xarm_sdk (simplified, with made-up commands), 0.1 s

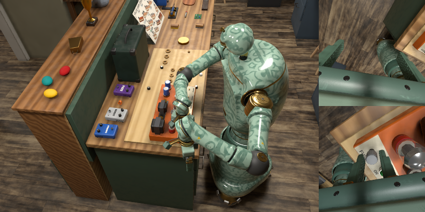R 422 143 903, 0 0 -100, 85 -53 0, 31. L 440 400 1042, 0 0 -100, 0 -100 0, 110. Base. Camera 530 1048 2079, 0 -68 -73, -99 8 -8
right.set_servo_cartesian([422.5, 143.5, 902.7, 179.9, -0.1, 58.3])
right.set_gripper_position(236)
left.set_servo_cartesian([439.9, 399.9, 1042.5, 179.9, 0.1, 0.0])
left.set_gripper_position(850)
base.move(0.0, 0.0, 0.0)

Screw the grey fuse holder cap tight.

right.set_servo_cartesian([422.9, 142.8, 903.4, 179.9, -0.1, 84.8])
right.set_gripper_position(81)
left.set_servo_cartesian([439.7, 399.7, 1042.7, 180.0, 0.1, 0.1])
